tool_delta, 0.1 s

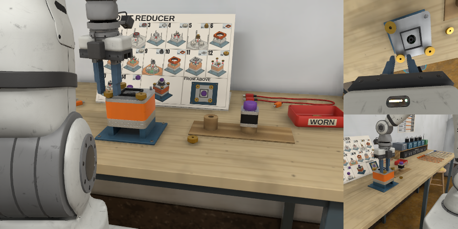R -148 211 733, 0 100 0, 92 0 -40, 32. Base. Camera 334, 0 35 94, 100 1 0

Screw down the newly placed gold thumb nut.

R500500501500500491500
